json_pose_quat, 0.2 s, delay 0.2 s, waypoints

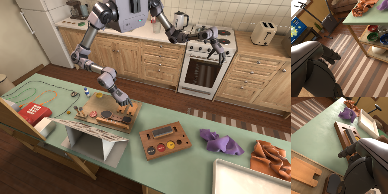R 385 -373 144, 0 0 -100, 92 40 0, 70, tips 15 -12 123, 26 104 125, 5 43 75, -11 40 66, -27 37 59. L 592 425 256, 0 0 -100, -100 0 0, 96, tips 15 12 123, 26 -105 124, 5 -106 125, -16 -106 122, -40 -102 103. Base. Camera 977 -692 892, -52 46 -72, 67 74 -1
{"right": {"position": [0.385, -0.373, 0.144], "rotation": [0.001, -0.549, -0.836, 0.001], "gripper": 0.070, "thumb": [0.015, -0.012, 0.123], "index": [0.026, 0.104, 0.125], "middle": [0.005, 0.043, 0.075], "ring": [-0.011, 0.040, 0.066], "little": [-0.027, 0.037, 0.059]}, "left": {"position": [0.592, 0.425, 0.256], "rotation": [0.000, 0.707, -0.707, 0.001], "gripper": 0.096, "thumb": [0.015, 0.012, 0.123], "index": [0.026, -0.105, 0.124], "middle": [0.005, -0.106, 0.125], "ring": [-0.016, -0.106, 0.122], "little": [-0.040, -0.102, 0.103]}, "base": [0.000, 0.000, 0.000]}

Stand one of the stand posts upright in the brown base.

{"right": {"position": [0.385, -0.373, 0.134], "rotation": [-0.003, -0.550, -0.835, 0.001], "gripper": 0.061, "thumb": [0.015, -0.003, 0.125], "index": [0.025, 0.099, 0.126], "ring": [-0.012, 0.040, 0.065], "little": [-0.027, 0.037, 0.058]}}
